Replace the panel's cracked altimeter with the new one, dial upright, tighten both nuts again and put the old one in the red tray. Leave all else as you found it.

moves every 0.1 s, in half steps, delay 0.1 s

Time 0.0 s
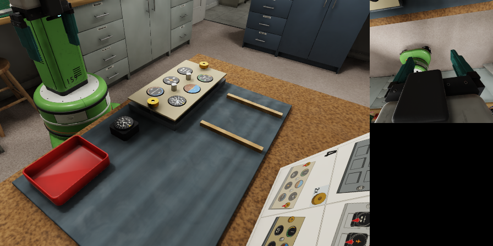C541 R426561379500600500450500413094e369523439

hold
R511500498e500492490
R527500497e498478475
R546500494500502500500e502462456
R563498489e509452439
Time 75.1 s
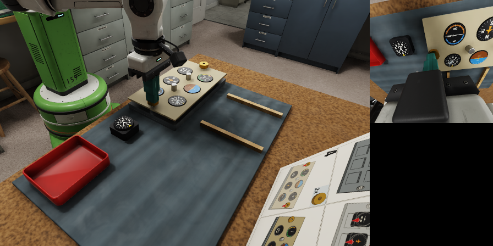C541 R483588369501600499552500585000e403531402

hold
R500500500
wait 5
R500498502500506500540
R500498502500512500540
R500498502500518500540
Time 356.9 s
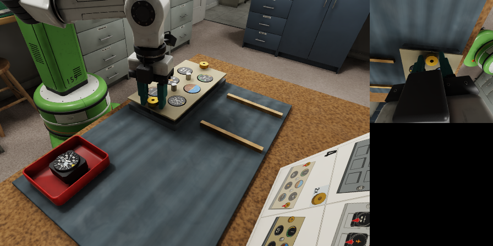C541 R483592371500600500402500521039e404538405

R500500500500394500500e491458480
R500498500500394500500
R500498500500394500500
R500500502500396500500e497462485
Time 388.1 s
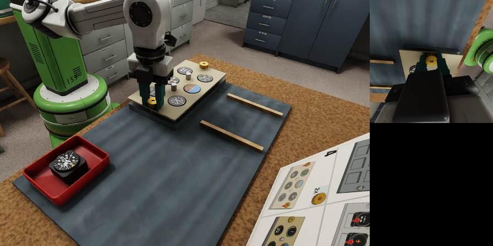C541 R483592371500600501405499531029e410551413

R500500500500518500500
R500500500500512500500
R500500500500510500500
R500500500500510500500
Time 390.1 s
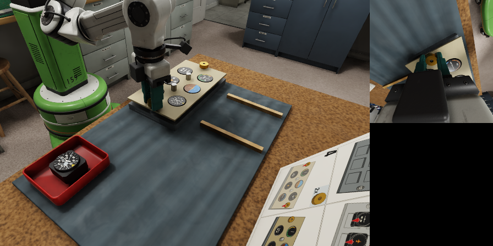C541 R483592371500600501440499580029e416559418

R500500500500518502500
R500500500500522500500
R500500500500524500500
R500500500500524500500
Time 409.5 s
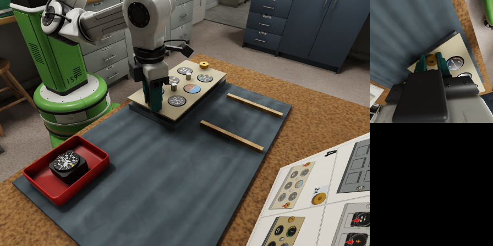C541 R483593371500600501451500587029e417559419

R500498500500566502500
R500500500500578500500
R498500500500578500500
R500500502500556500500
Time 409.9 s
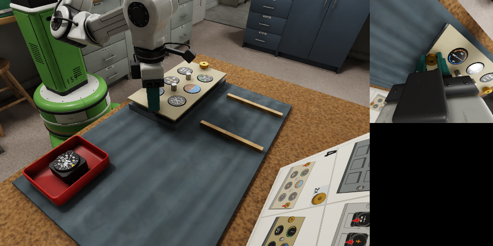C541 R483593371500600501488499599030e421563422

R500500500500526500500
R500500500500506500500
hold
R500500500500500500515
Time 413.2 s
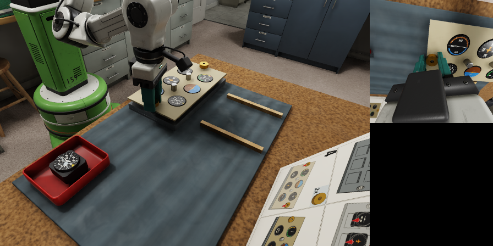C541 R483593371500600501528499596032e421563422

R500500500500500500493
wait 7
R498500498
R498502498498502498500
hold
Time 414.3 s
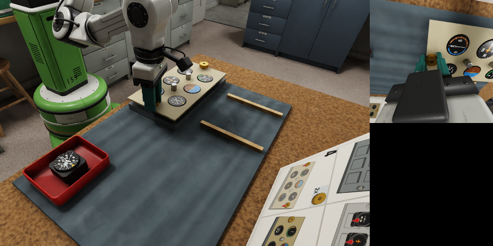C541 R483593371500600501528499596028e421563422

hold
R500500500500500500500
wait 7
R500500500500500500514
R500500500500500500512
hold
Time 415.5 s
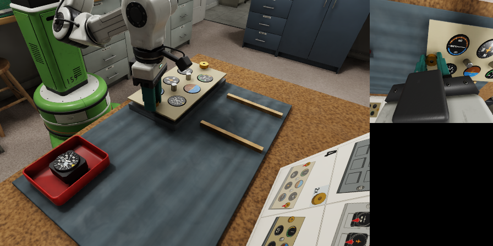C541 R483593371501600500528499596028e421563423

hold
hold
hold
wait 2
R500498502500494502500e491492492
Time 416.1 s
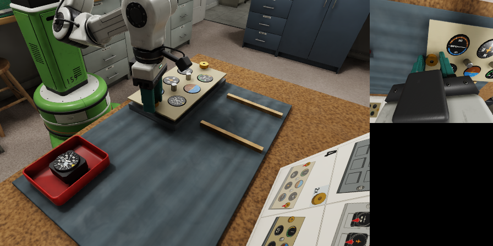C541 R483593371501600500528499596040e421563423

R498496502500486502500e488488488
R498496500500476502500
R500498500500464500500
R500500500500446500500
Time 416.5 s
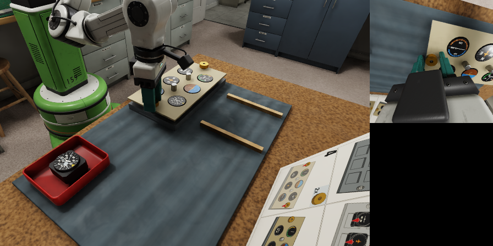C541 R483593371500600500518500598040e419561421

R500500500500430500500e473474479
R502498500500420500500e451446456
R500498500500420500500e438418440
R498500500500420500500e447420446
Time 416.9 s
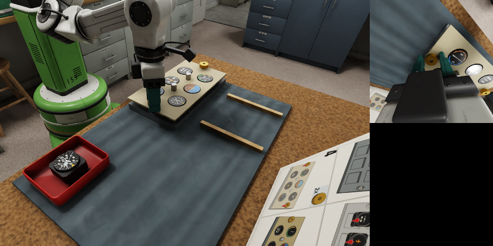C541 R483593371500600500470500595040e413555415

R498500502502420500500
R500498502502420498500e482462478
R500498500500420498500
R498498498500420500500
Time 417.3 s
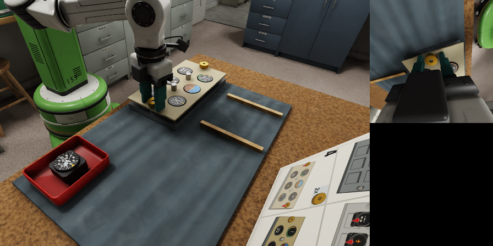C541 R483593371500600500421500562040e405542407

R500500500500420500500e491468482
R500500500500420500500
R500498500500424500500
R500498502502438500500e494474489
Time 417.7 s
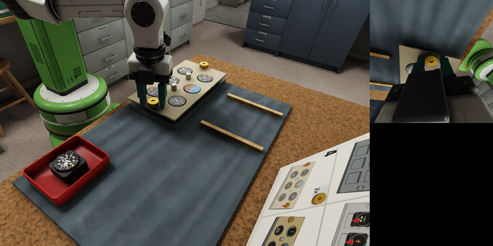C541 R483593371500600499400500507040e403535404

R500498500500456500500
R500500500500478500500
hold
hold
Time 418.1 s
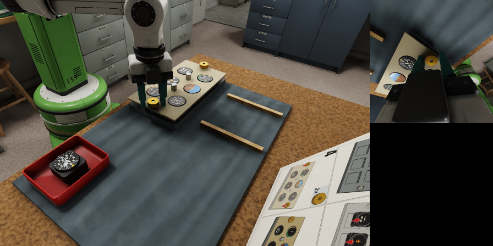C541 R483593371500600500404500473040e402532402

R500498500500500500500
hold
hold
hold
R500500500500500500460
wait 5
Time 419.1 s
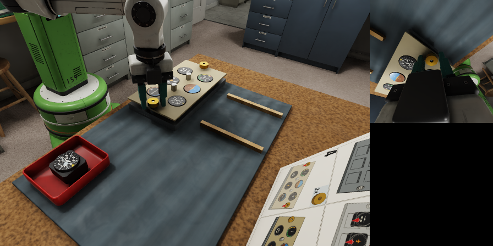C541 R483593371500600500404500472034e402532402

hold
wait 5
R500500500500502500500
R500500500500506500500
R500500500500508500500
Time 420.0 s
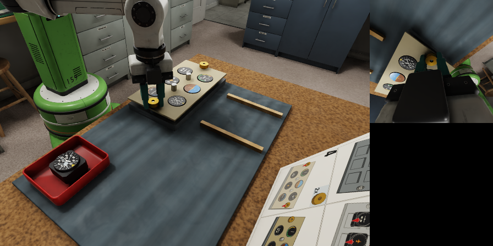C541 R483593371500600500404500473028e402532402

R500500500500510500500
hold
R500500500500498500500
hold
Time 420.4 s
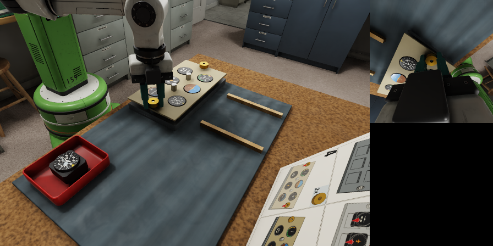C541 R483593371500600500403500476028e403532402

hold
hold
hold
hold
R500500500500500500500
R500500500500502500500
hold
R500500500500504500500
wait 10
R500502500500504500500
hold
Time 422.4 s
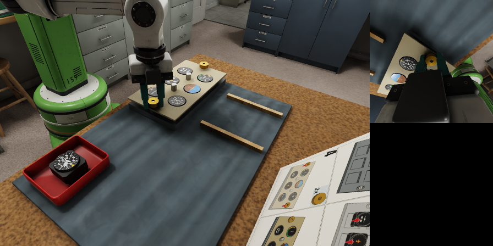C541 R483593371500600500403500476028e403532402

R500502500500504500500
R500502500500506500500
hold
hold
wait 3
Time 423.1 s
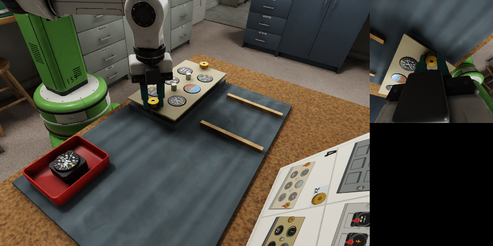C541 R483593371500600500403500478028e403532402

R500502500500502500516
hold
hold
hold
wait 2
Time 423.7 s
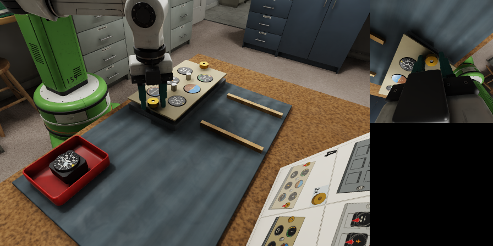C541 R483593371500600500402500478043e403533402

hold
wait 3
R500486500
R500472500500500500540
R500460500500494500540
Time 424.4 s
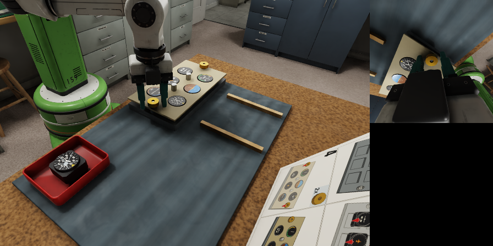C541 R483592371500600500402500478044e403532402

R500454500500486500540
R500454502500476500540
R500456502500468500540e495462485
R500458500500466500537
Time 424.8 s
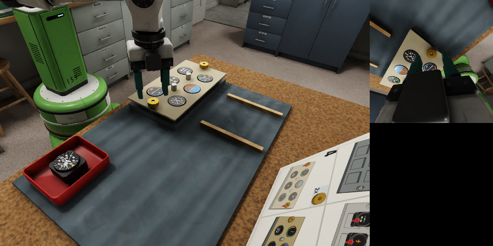C541 R483583371500600500405500469057e402528400

R500458500500466500500
R500458502502466500500
R498458500502466500500
R498460500500466500500
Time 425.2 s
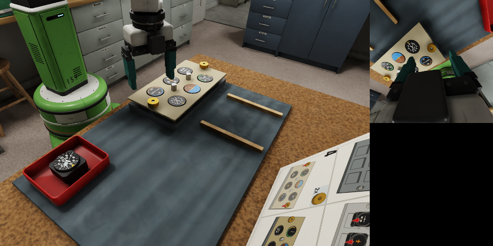C541 R483574371500600500416500446093e401520398

R498458502500468500500
R498458502500468500500
R498460500500468500500
R500468498500474500500e501468492
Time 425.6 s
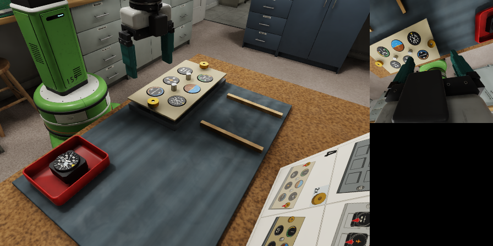C541 R482565371500600500432500427094e400515396

R500476500500480500500e501476494
hold
R500496500
R500498500500500500500
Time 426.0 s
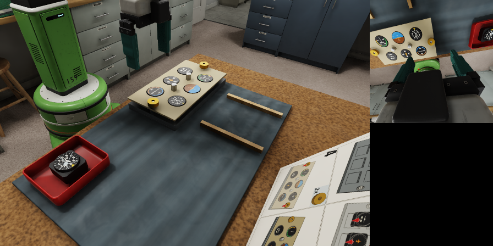C541 R482560371500600500444500417094e400510395

hold
hold
hold
hold
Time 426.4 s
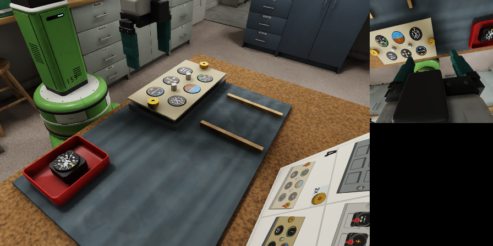C541 R482560371500600500444500417094e400510395

hold
hold
hold
hold
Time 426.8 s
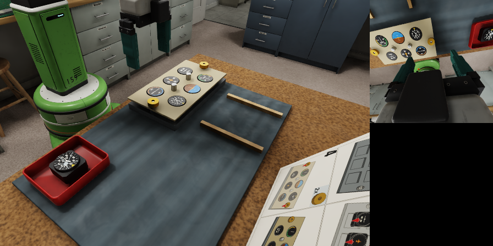C541 R482560371500600500444500417094e400510395

done
